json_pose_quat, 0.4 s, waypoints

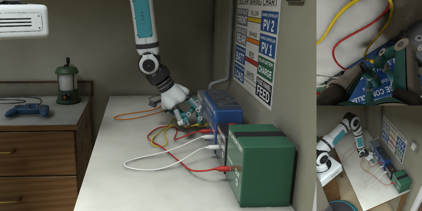R 626 -55 53, 52 -24 -82, 74 -35 57, 40, tips 0 28 100, 26 -8 108, 17 23 147, -16 23 147, -25 -8 109. Base. Camera -28 -1052 456, 45 85 -28, 89 -46 0
{"arm": {"position": [0.626, -0.055, 0.053], "rotation": [0.252, 0.804, 0.513, 0.164], "gripper": 0.040, "thumb": [0.000, 0.028, 0.100], "index": [0.026, -0.008, 0.108], "middle": [0.017, 0.023, 0.147], "ring": [-0.016, 0.023, 0.147], "little": [-0.025, -0.008, 0.109]}, "base": [0.000, 0.000, 0.000]}

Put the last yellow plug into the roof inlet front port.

{"arm": {"position": [0.622, -0.011, 0.082], "rotation": [0.237, 0.754, 0.585, 0.186], "gripper": 0.041}}
